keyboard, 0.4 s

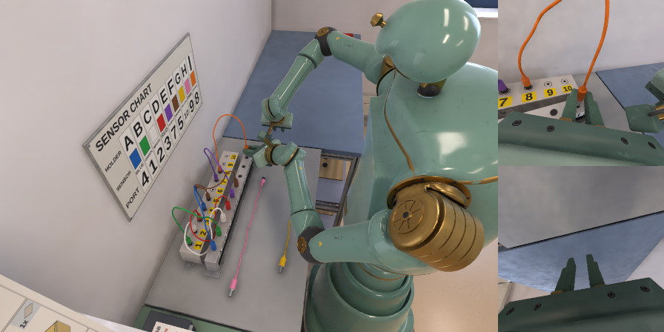R 85 751 932, 12 84 52, -97 -1 24, 21. L -36 730 787, -65 42 63, 70 0 72, 14. Base. Camera 836, -3 72 70, 100 5 0

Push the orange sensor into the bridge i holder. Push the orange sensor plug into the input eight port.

R> d6 f3 s1 i1 L> a2 f1 x14
